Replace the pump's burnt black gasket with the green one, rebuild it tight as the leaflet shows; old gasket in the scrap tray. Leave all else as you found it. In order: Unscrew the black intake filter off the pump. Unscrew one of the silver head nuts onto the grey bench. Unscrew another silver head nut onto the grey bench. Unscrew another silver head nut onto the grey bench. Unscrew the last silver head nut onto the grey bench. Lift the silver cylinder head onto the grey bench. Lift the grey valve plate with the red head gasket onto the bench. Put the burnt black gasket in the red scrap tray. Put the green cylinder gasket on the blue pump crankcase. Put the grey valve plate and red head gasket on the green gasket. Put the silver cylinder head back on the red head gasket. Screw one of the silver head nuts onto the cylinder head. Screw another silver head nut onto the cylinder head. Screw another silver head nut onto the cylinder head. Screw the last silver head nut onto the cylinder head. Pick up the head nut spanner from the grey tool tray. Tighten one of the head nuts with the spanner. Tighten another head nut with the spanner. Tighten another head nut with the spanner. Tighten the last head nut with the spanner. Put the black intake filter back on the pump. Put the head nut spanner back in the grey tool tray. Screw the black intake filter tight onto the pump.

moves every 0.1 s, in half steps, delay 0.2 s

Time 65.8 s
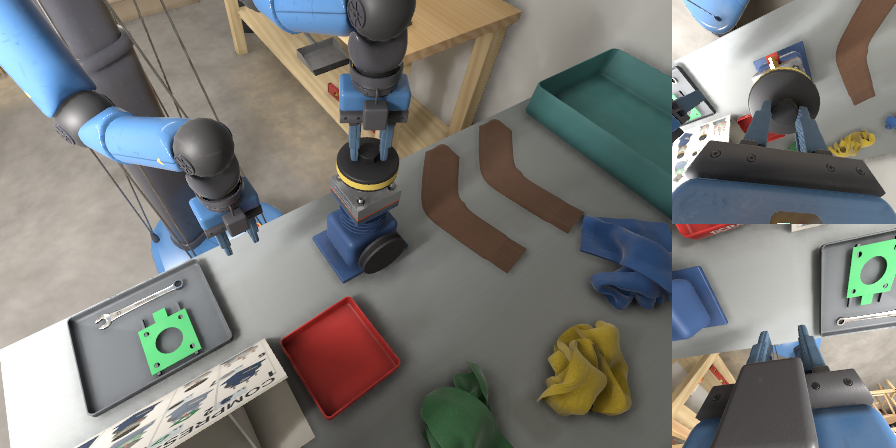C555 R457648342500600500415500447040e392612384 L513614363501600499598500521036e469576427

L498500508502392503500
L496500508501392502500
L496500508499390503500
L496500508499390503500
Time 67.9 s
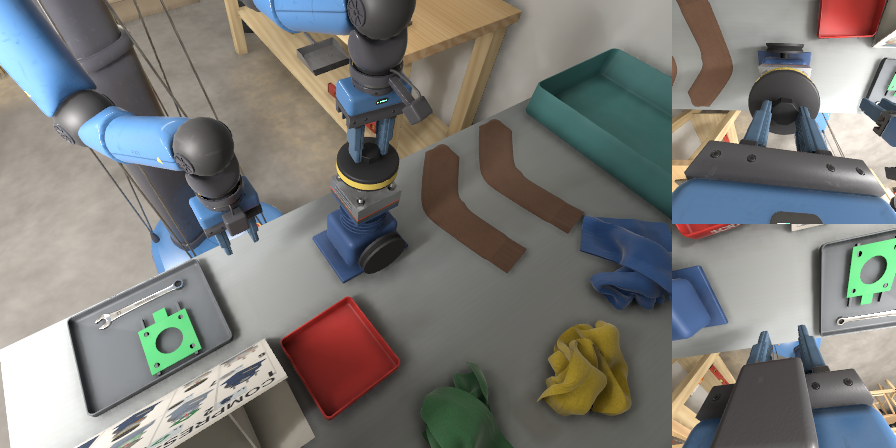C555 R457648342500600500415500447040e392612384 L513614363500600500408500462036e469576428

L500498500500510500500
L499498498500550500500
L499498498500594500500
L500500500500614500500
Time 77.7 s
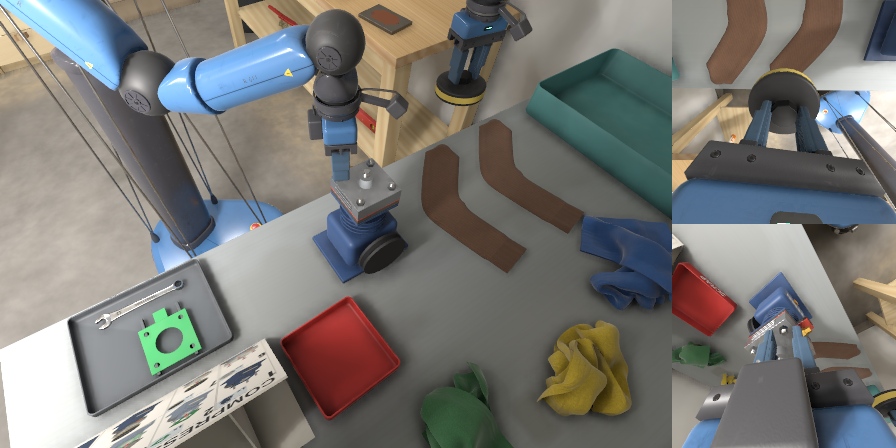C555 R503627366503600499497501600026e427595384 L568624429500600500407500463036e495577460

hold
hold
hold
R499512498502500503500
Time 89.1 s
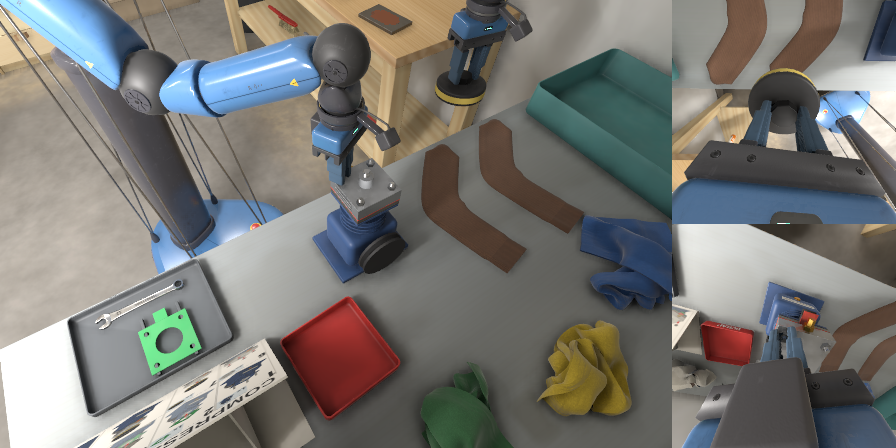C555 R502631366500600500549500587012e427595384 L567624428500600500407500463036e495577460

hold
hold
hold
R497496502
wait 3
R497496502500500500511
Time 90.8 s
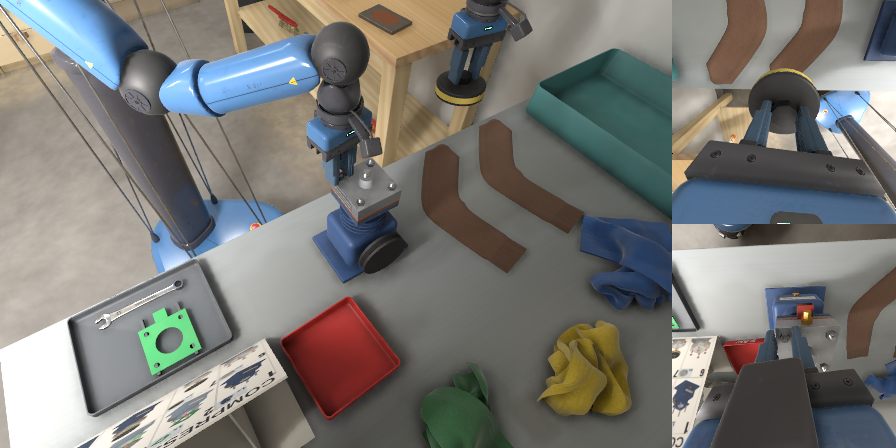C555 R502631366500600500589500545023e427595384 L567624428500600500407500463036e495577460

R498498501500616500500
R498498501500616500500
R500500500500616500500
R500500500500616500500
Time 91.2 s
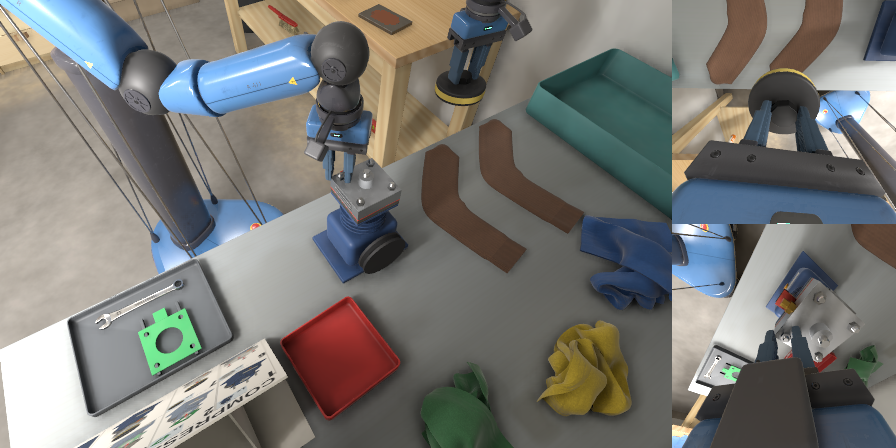C555 R501631366500600500591500458023e427595384 L567624429500600500407500463036e495577460

R499498498500618500500
R497498499500618500500
R498500501500616500500
R500500500500616500500
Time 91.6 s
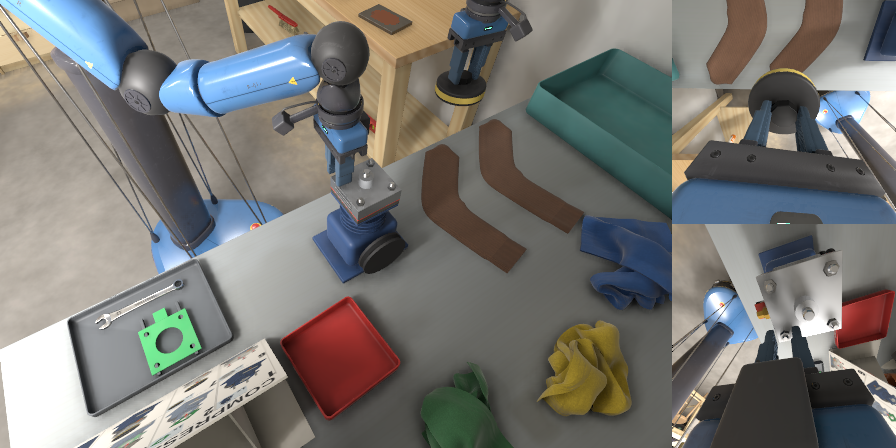C555 R501631366500600500523500403023e427595384 L567624428500600500407500463036e495577460

R500498500502616499500
R500498500502616499500
R498500501501616502500
R498500501500616500500
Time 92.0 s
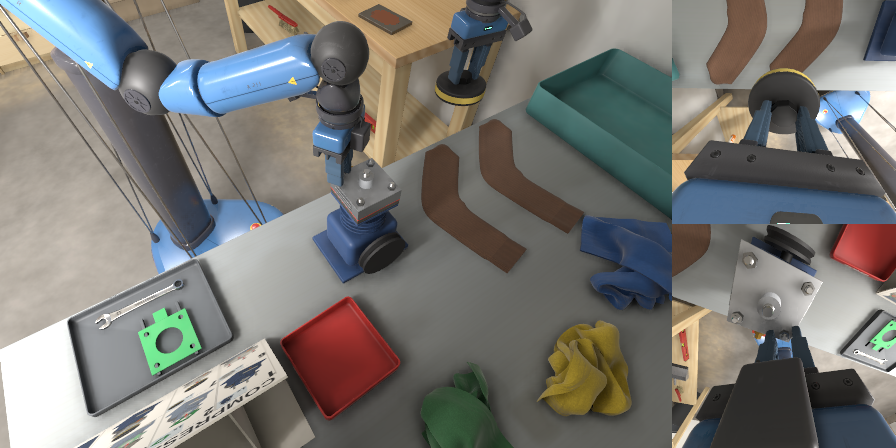C555 R501631366500600500439500421023e427595384 L567624428500600500407500463036e495577460

R500498500500616500500
R500498500500616500500
R500500500500616500500
R498500501500616500500
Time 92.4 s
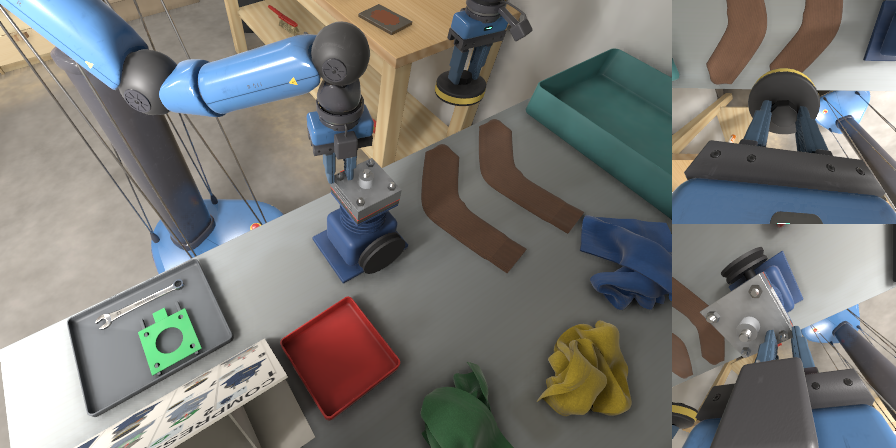C555 R502630366500600500400500498023e427595384 L567624428500600500407500463036e495577460

R498500501500614500500
R498498501500600500500
R500498500500578500477
R500500500500544500500
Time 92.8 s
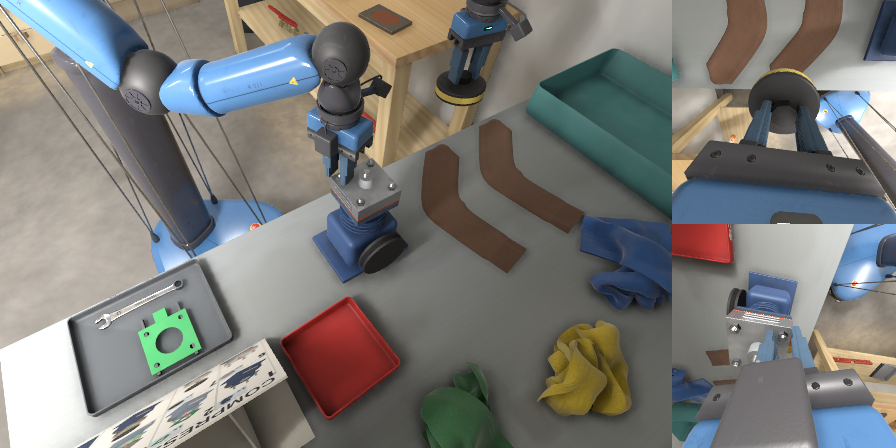C555 R501631366500600500432500574023e427595384 L567624428500600500407500463036e495577460

R499500498500516500500
hold
hold
R498498504500498500500
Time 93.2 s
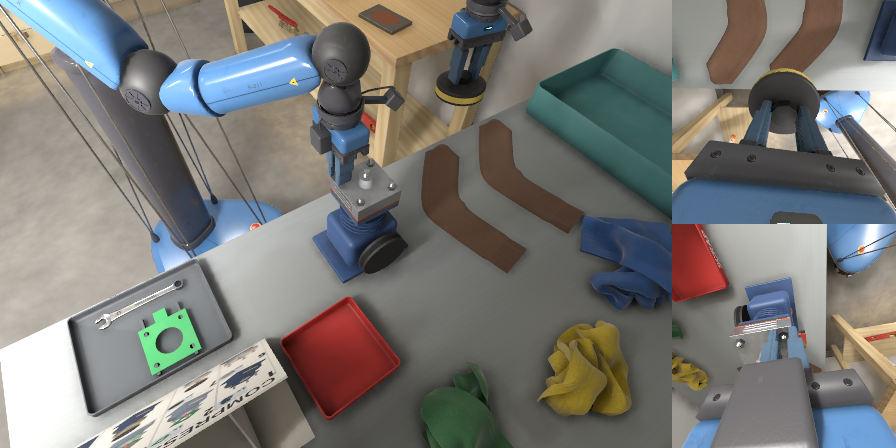C555 R502631366500600500449500586012e427595384 L567624428500600500407500463036e495577460

R498498504500490500500
R498498504500450500500
R497498502500408500500
R497498502500390500500
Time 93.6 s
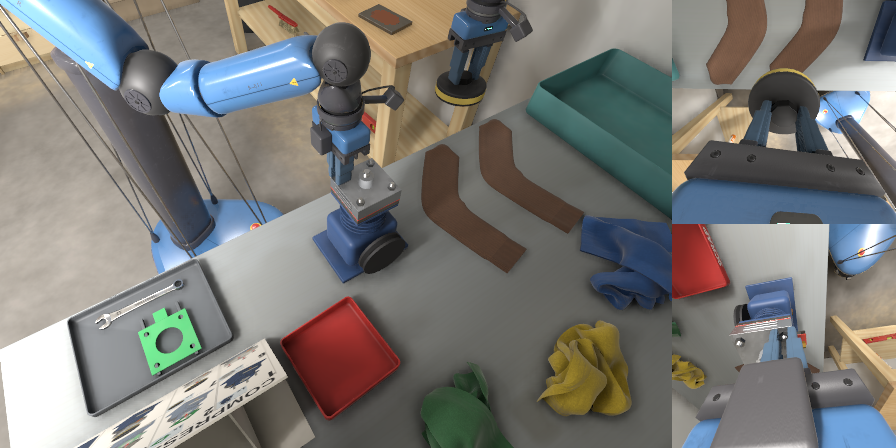C555 R502631366500600500436500577012e427595384 L567624428500600500407500463036e495577460

R498498504500386500500
R496498505500386500500
R496498505500384500500
R496498505501384502500
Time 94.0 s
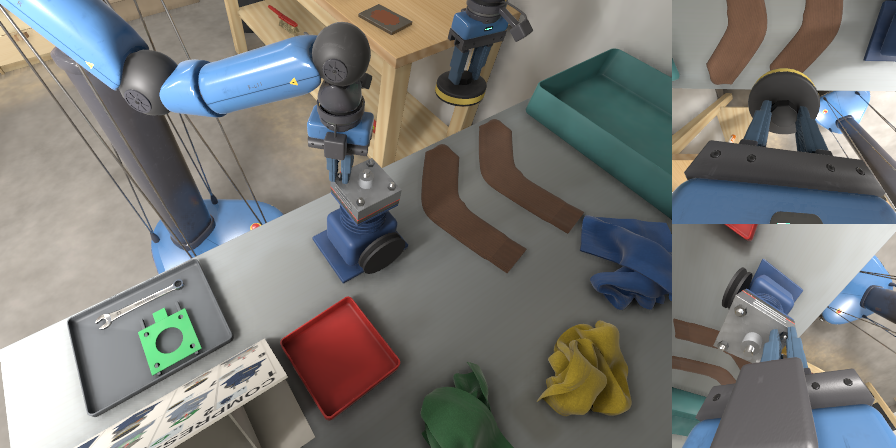C555 R502631365500600500400500502012e427595384 L568624428500600500407500463036e495577460

R495498503501386502500
R495498503501386502500
R495498503501384502500
R495498503500384500500
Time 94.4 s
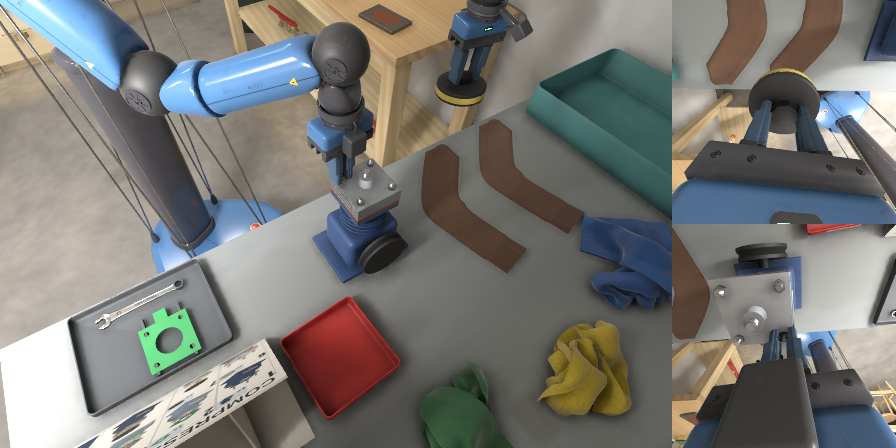C555 R502631365500600500434500425012e427595384 L568624428500600500407500463036e495577460

R495498503500386500500
R495498503501386502500
R495498503499384503500
R495498503498384501500
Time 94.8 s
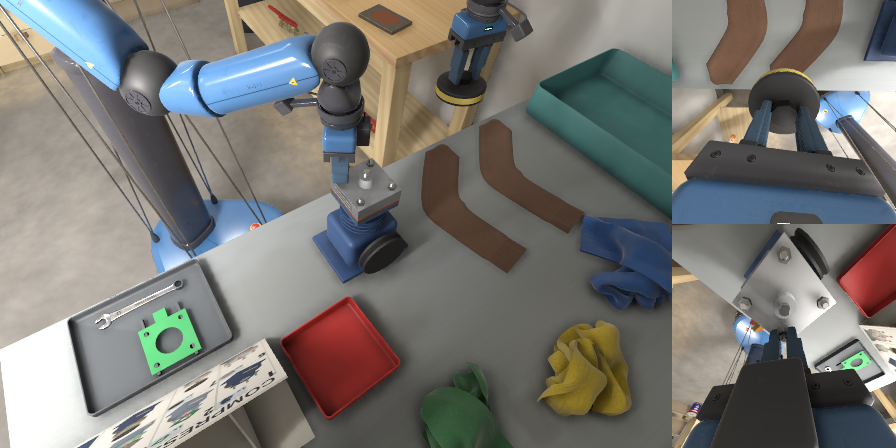C555 R502631366501600500515500401012e427595384 L568624428500600500407500463036e495577460

R495498503500386500500
R495498503500386500500
R495498503500386500500
R495498503500386500500
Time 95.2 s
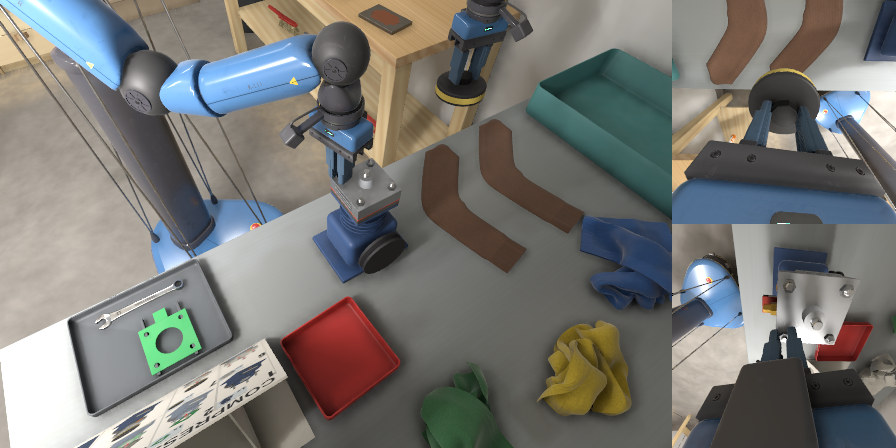C555 R502631366501600500586499448012e427595384 L568624428500600500407500463036e495577460

R496498501500384500500
R497498502498384501500
R497498502498386501500
R497498502500386500500
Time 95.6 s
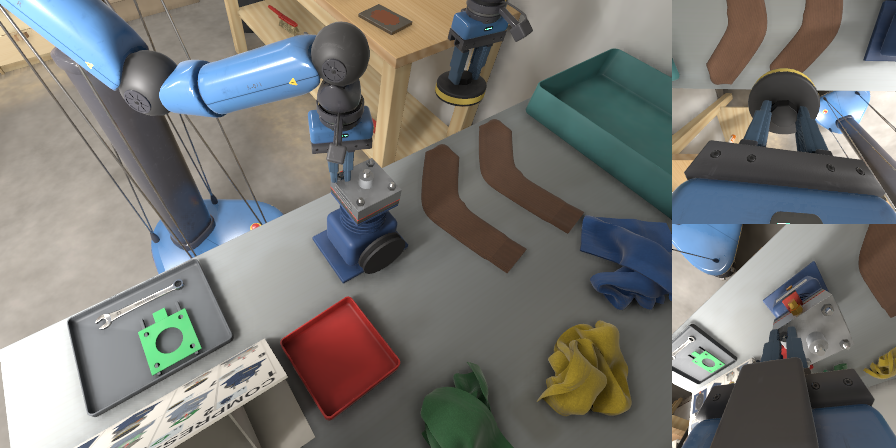C555 R502630366500600500595500533012e427595384 L567624428500600500407500463036e495577460

R497498502501392502500
R497498502501434502500
R497498502500476500500
hold
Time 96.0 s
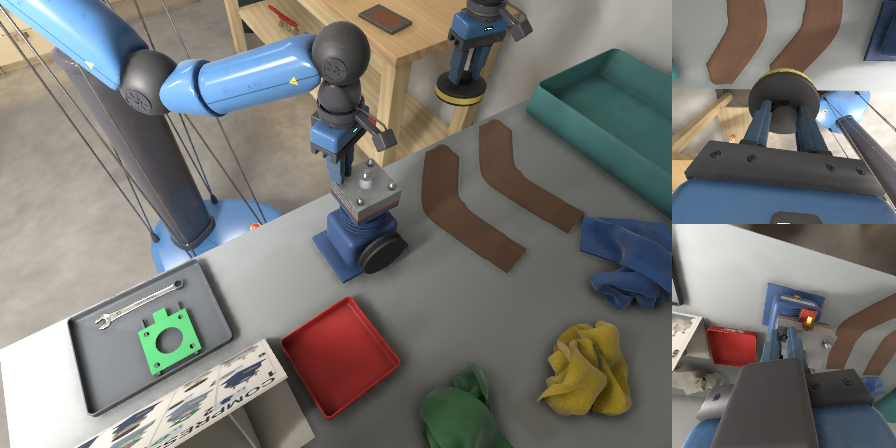C555 R502630366500600500551500586012e427595384 L567624428500600500407500463036e495577460

hold
R497498502500500500511
hold
hold
hold
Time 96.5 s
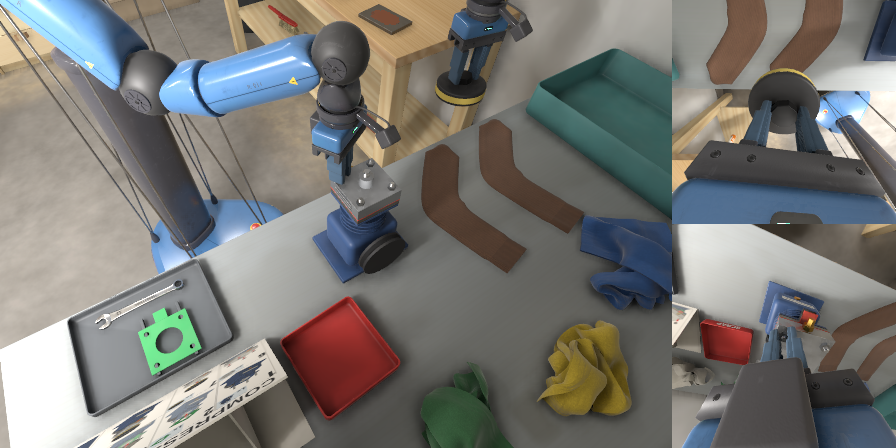C555 R502630366500600500549500587018e427595384 L567624428500600500407500463036e495577460

R498498501500508500500
R500500500500550500500
R500500500500594500500
R500500500500612500500
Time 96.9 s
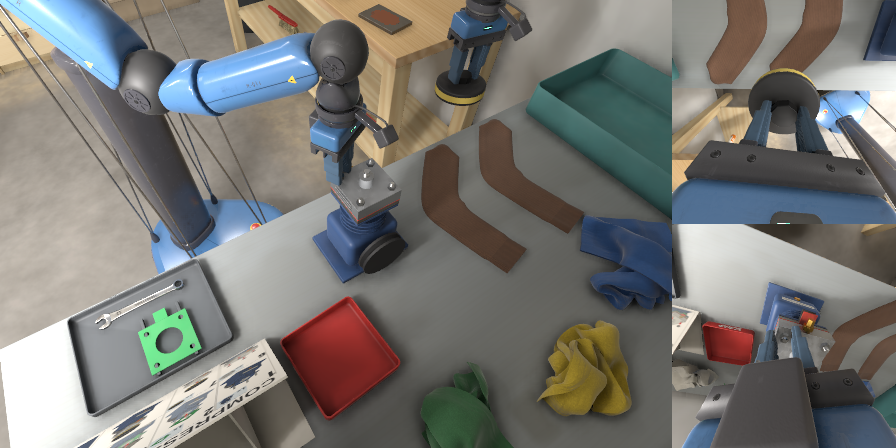C555 R501630366500600500563500578023e427595384 L567624429500600500407500463036e495577460

R500498500500614500500
R500498500502616499500
R498498501502616499500
R497500499500616500500
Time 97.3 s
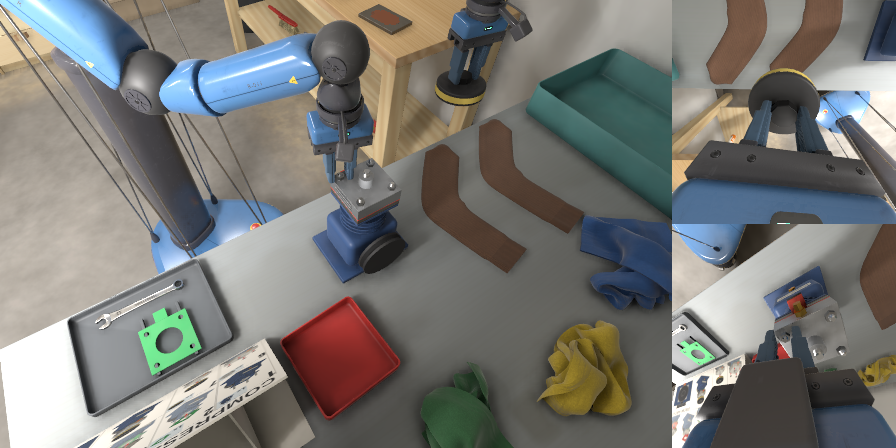C555 R502630366500600500600500502023e427595384 L567624428500600500407500463036e495577460

R500500500501616502500
R500500500501618502500
R500498500500618500500
R498498501500616500500
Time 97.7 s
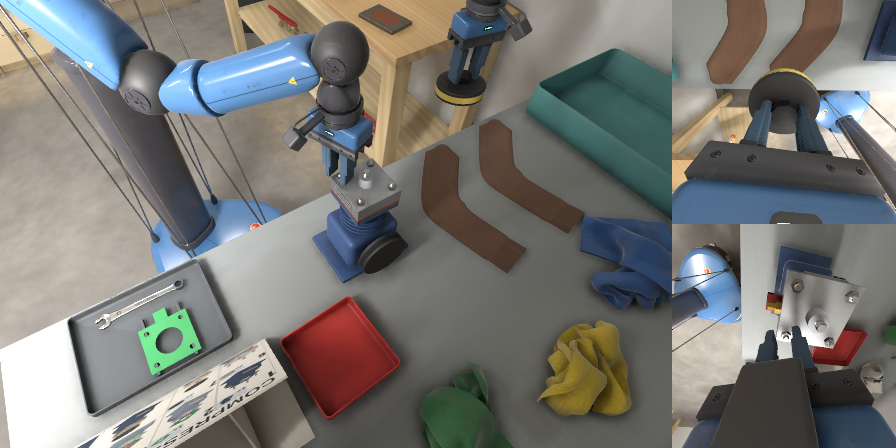C555 R501630366500600500563500423023e427595384 L567624428500600500407500463036e495577460

R498500501500616500500
R498500501500616500500
R500500500500616500500
R500498500500616500500
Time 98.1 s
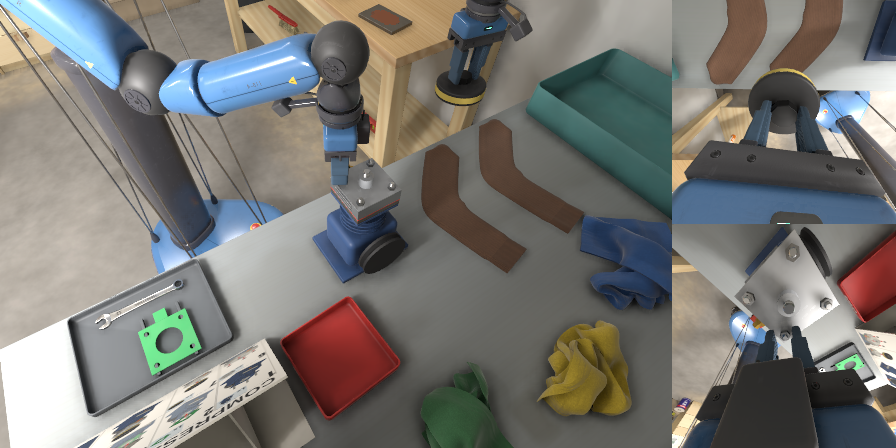C555 R501630366500600500479500402023e427595384 L567624428500600500407500463036e495577460

R500498500500616500500
R500498500500616500500
R498500501500616500500
R497500499502618499500
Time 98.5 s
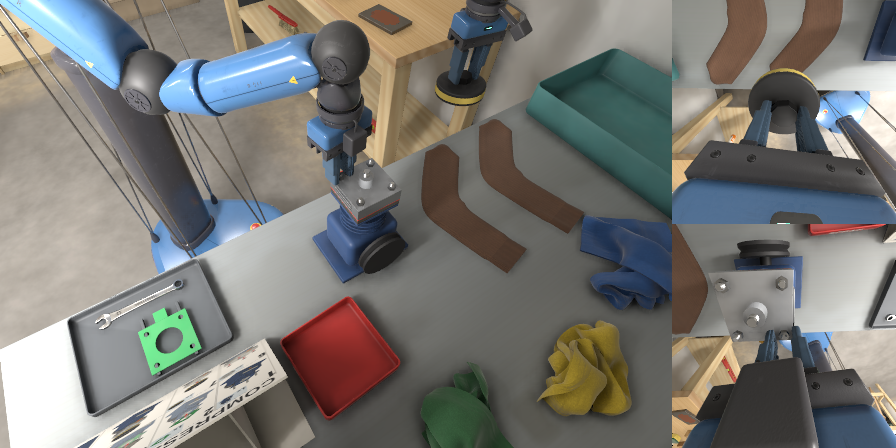C555 R502630366500600500411500455023e427595384 L567624428500600500407500463036e495577460

R497500499502618499500
R500498500500616500500
R500498500500612500500
R500498500500600500500
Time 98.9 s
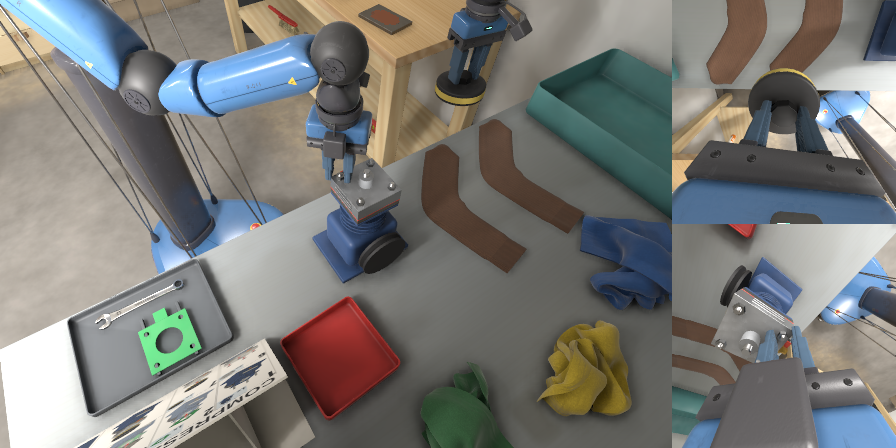C555 R501630366500600500409500542023e427595384 L567624428500600500407500463036e495577460

R498500501500580500477
R498500501500544500500
R498500501500514500500
hold
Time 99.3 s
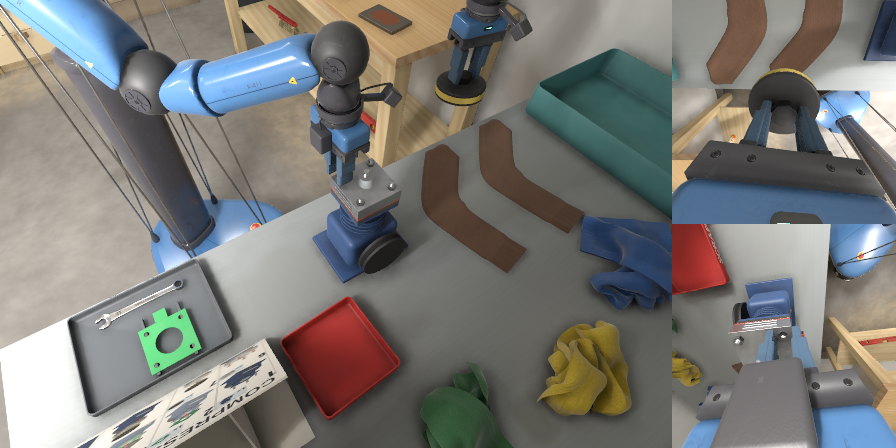C555 R501630366500600500448500585023e427595384 L567624428500600500407500463036e495577460

hold
hold
R498498504500492500500
R498498504500450500500
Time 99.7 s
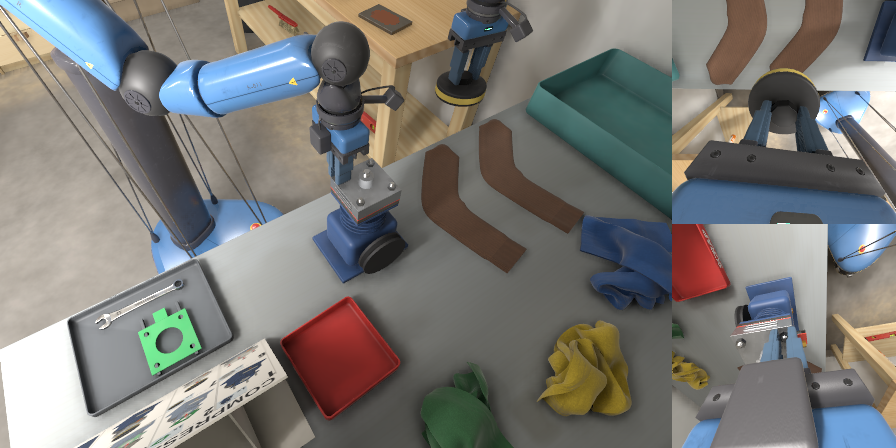C555 R502630365500600500449500586012e427595384 L568624428500600500407500463036e495577460

R498498504500408500500
R498498504501390502500
R498498504501386502500
R496498505500384500500
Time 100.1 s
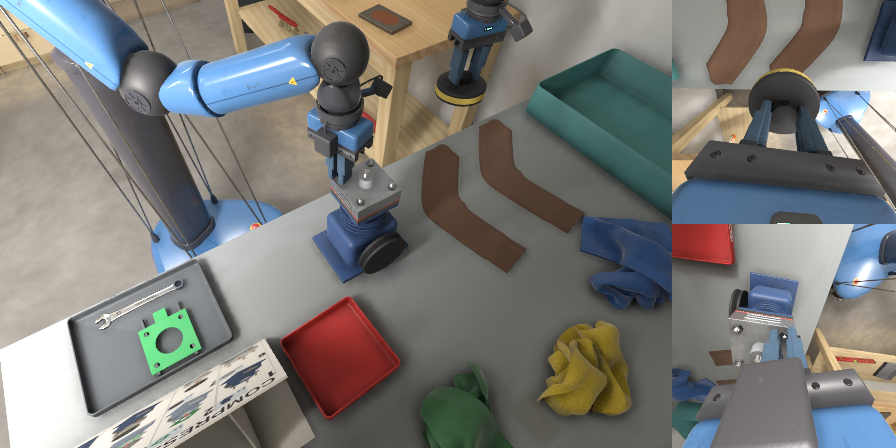C555 R502630365500600500410500544012e427595384 L567624428500600500407500463036e495577460

R496498505500384500500
R496498505501386502500
R496498505501386502500
R496498505500384500500
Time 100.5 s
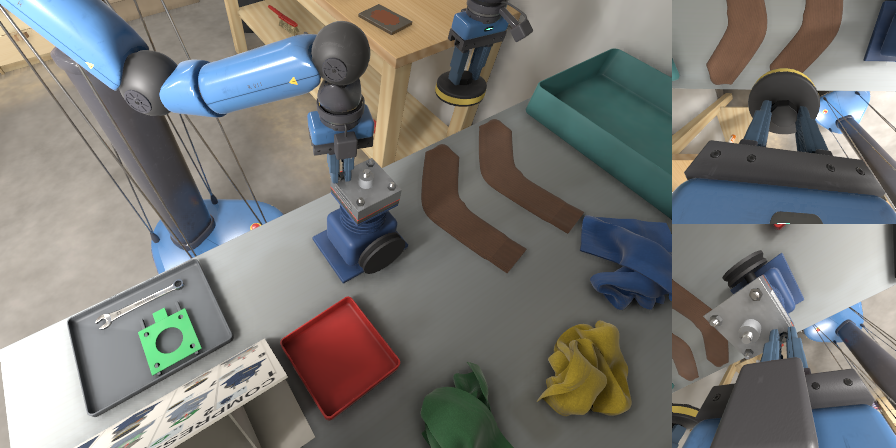C555 R502630365500600500408500460012e427595384 L568624428500600500407500463036e495577460

R495498503500384500500
R495498503501384502500
R495498503501386502500
R495498503500386500500
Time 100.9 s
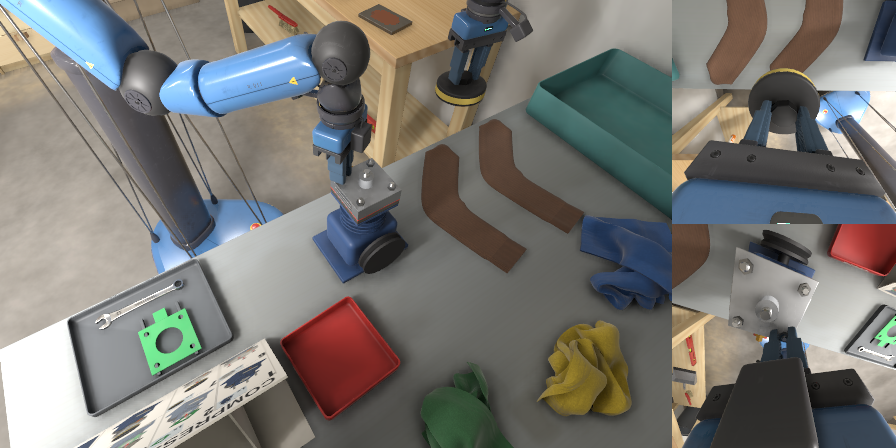C555 R502630366501600500473500404012e427595384 L568624428500600500407500463036e495577460

R495498503500386500500
R495498503498384501500
R494498502498384501500
R494498502501386502500
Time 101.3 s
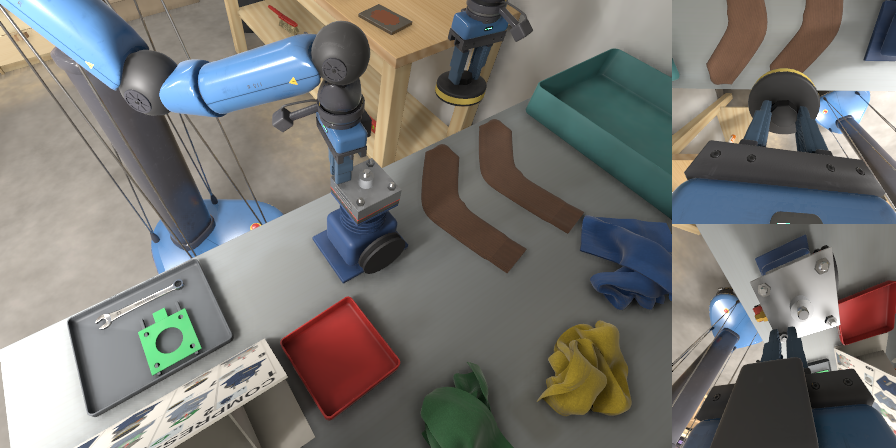C555 R502630366501600500556500417012e427595384 L568624428500600500407500463036e495577460

R494498502501386502500
R494498502498384501500
R496498501498384501500
R496498501500386500500
